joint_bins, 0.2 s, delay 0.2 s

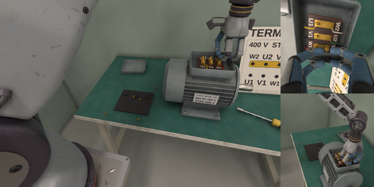R joints 35 44 83 0 54 -45, 788 -374 230, -1 0 -100, 98 18 -1, 13, tips 18 -15 131, 18 14 131, -18 15 131, -18 -14 131. Torso joints 455. Base. Camera 225 -214 535, 70 23 -68, 25 -96 -7

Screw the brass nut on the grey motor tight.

127 129 127 128 128 83 26 128 128 128 128 128 128 128 128 128 128 128 128 128 128 128 128
